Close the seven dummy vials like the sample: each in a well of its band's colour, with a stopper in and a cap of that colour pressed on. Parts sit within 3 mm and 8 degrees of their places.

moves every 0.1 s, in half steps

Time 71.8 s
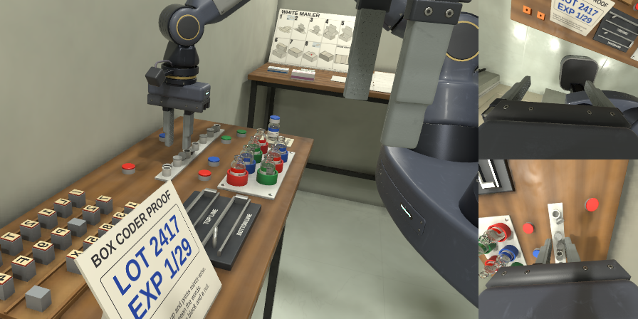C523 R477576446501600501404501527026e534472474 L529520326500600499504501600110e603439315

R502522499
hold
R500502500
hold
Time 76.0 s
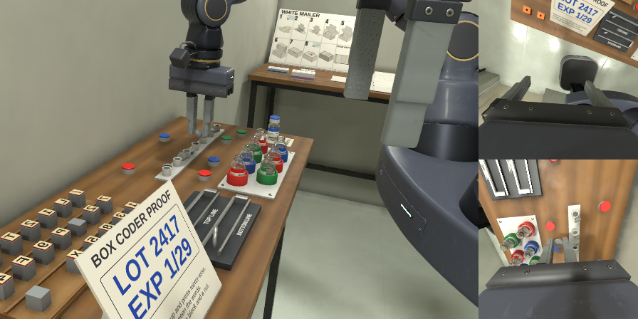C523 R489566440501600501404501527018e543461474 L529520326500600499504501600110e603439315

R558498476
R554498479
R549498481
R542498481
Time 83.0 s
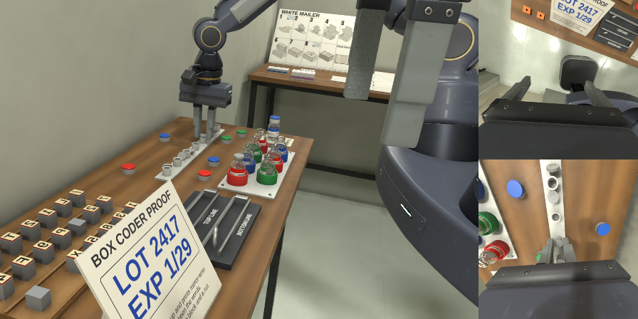C523 R487582482501600501404501527018e545471492 L529520326500600499504501600110e603439315

R502498499500500500497
hold
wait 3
R502492499
R502482499
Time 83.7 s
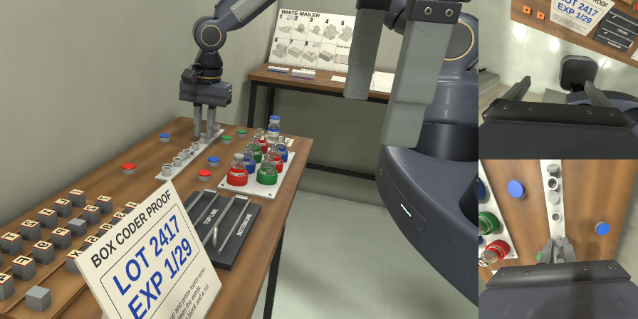C523 R488581482501600501404501527018e545471492 L529520326500600499504501600110e603439315

R502472499
R502464499
R502456499e520484504
R504448499
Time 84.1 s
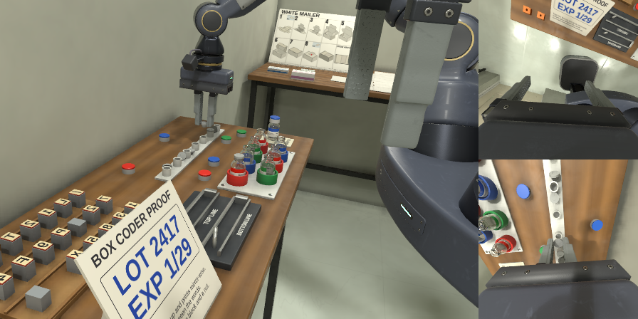C523 R488573482501600501404501527018e548468492 L529520326500600499504501600110e603439315

R513448494
R526454482
R546472467
R560490457
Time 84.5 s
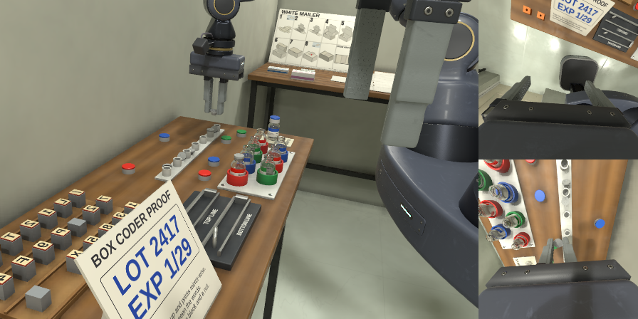C523 R495566477501600501404501527018e555461490 L529520326500600499504501600110e603439315

R564500456
R559500459
R554500465
R549498468
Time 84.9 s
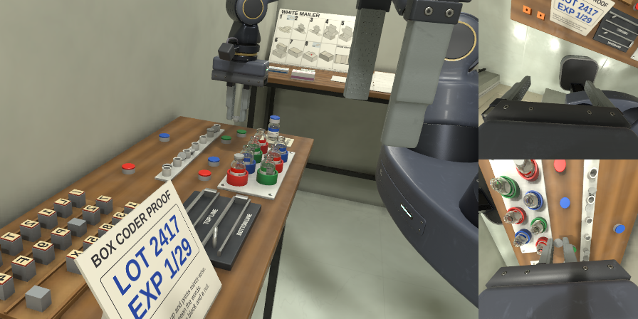C523 R507566468501600501404501527018e561454487 L529520326500600499504501600110e603439315

R543498470
R539498471
R534500475
R529502479
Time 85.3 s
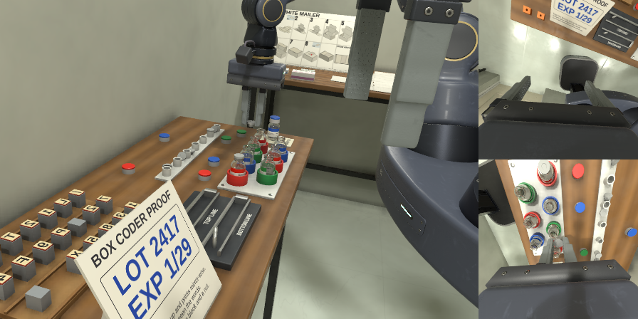C523 R515566462501600501404501527018e564451485 L529520326500600499504501600110e603439315

R521510485
R510518493
R506518498
R502514499
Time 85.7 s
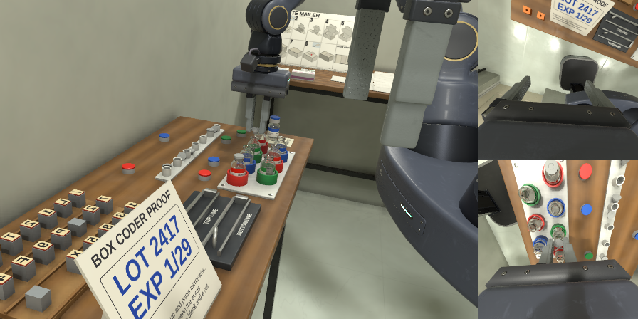C523 R516569461501600501404501527018e562452485 L529520326500600499504501600110e603439315

hold
hold
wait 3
R502500499
R502502499
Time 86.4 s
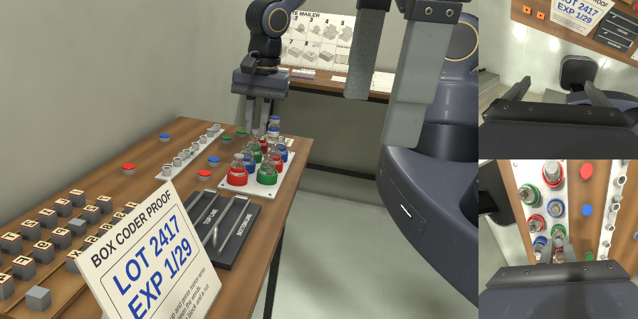C523 R516570461501600501404501527018e561452485 L529520326500600499504501600110e603439315

R502504499
R500504500
R501504502
R502504501
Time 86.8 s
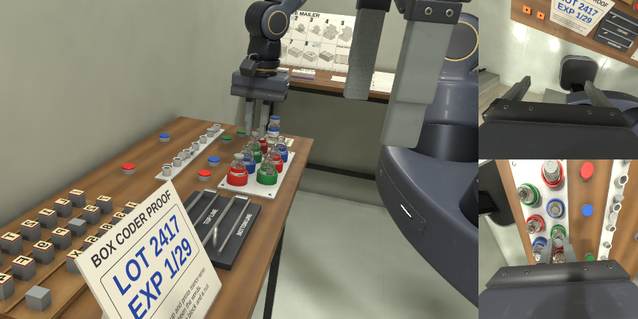C523 R516571461501600501404501527018e561453485 L529520326500600499504501600110e603439315

R502504499
R502504499
hold
R502502499
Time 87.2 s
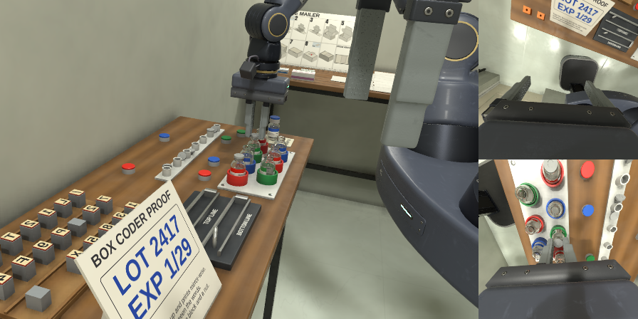C523 R516572461501600501404501527018e560453485 L529520326500600499504501600110e603439315

hold
hold
R502500499500500500509
hold
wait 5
